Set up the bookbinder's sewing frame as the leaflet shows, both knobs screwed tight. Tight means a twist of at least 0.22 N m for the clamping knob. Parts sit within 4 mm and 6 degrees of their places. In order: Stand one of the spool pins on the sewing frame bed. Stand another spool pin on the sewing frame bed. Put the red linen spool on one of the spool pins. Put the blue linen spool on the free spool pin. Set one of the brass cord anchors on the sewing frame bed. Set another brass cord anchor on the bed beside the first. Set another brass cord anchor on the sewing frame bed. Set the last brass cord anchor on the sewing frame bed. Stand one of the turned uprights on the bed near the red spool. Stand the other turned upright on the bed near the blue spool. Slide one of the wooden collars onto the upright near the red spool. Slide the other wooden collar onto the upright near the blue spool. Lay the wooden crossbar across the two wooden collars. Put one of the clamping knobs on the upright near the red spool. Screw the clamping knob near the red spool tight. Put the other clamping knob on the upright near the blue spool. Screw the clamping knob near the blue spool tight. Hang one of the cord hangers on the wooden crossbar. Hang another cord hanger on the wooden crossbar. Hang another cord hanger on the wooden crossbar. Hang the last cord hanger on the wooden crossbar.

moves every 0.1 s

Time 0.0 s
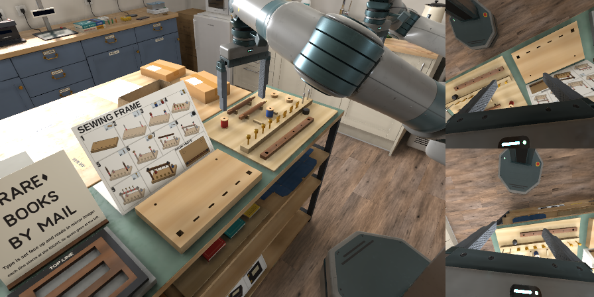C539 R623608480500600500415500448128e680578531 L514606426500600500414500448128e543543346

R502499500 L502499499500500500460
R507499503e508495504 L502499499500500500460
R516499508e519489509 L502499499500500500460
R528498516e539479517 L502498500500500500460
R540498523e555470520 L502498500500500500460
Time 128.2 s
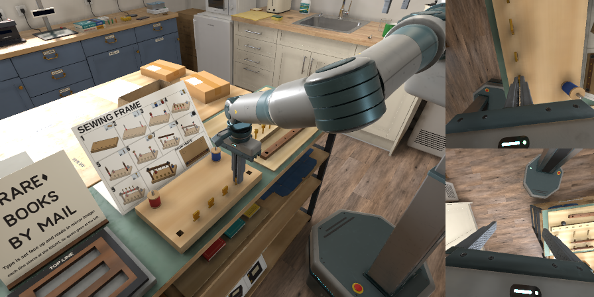C539 R685572562500600500415500448128e764532575 L511666404500600500425500566004e547557340

L501500500
hold
hold
L501499500500500500517
hold
hold
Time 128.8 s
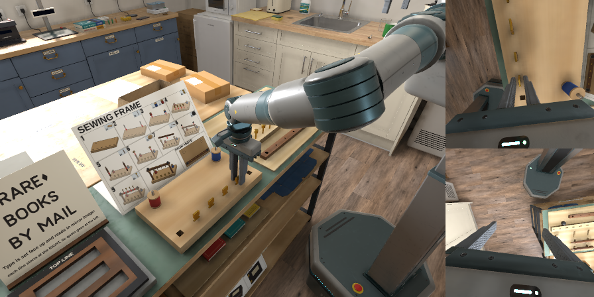C539 R685573562500600500415500448128e764532575 L511667405500600500425500566021e547557340

hold
hold
hold
hold
L502488499
L502476501
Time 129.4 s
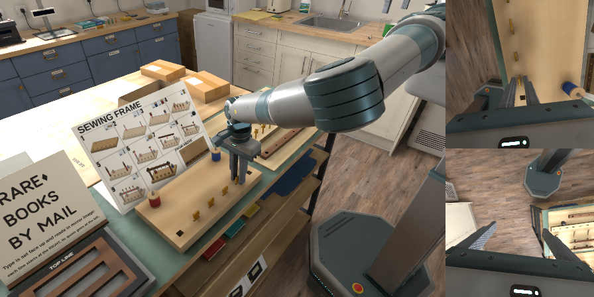C539 R685573562500600500415500448128e764532575 L511666404500600500425500566021e547557340

L503465509499500502500e506500494
L506462521497500503505
L508470538494501505500
L511482552492501506500
L512493561491501507500
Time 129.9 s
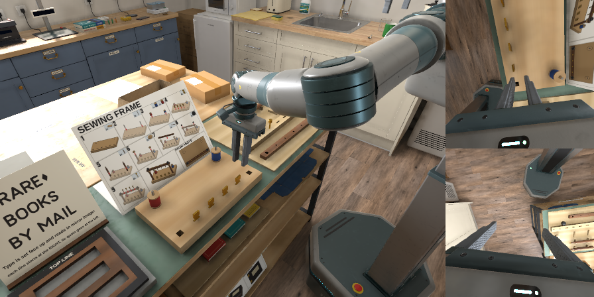C539 R685572562500600500415500448128e764532575 L513653415495600494425500567026e543557344

L513498564491500508500
L513500565491500508500
L514500565491500508505
L514501564491500508500
L514501563491500508500
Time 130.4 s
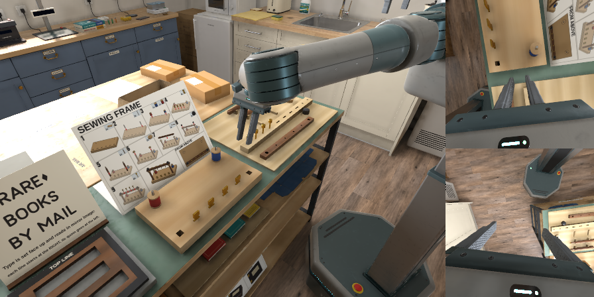C539 R685572562500600500415500448128e764532575 L518653443483597481425500567031e523563375

L513501564491500508500e473514595
L513501564491501508500e480510597
L513501564491501508500
L513501564491501509505
L514502564491500509500
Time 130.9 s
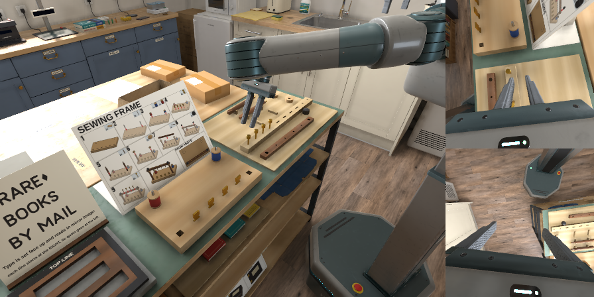C539 R685573562500600500415500448128e764532575 L523654471472590468426500567035e515568416

L515504564492500508500
L515506564492500508500e518503595
L515507563492501508500e525493596
L514507564491501508500e534487599
L513507563492501508504e540495591
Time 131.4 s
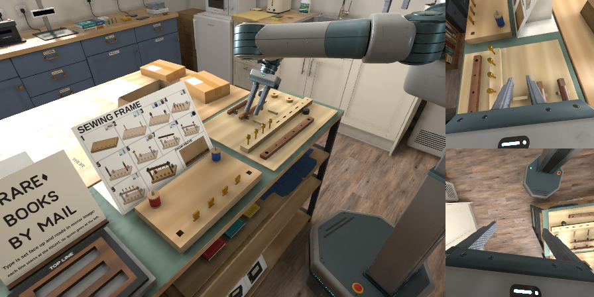C539 R685573562500600500415500448128e764532575 L530657499461581456426501567036e523569457

L511506560492501508500
L510506554493501508500
L509505542495501506500
L507503530497501504500
L503501516
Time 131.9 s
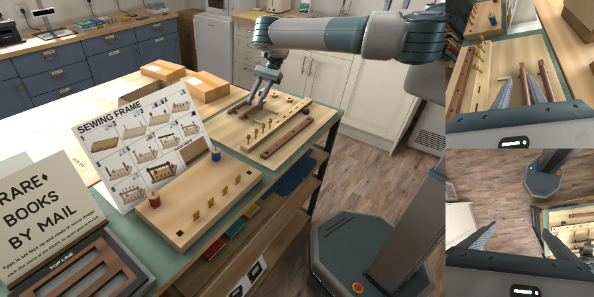C539 R685573563500600500415500448128e764532575 L534660521453572448426501567040e540572484

L501500507500500501503
hold
hold
L500500498500500500495
hold
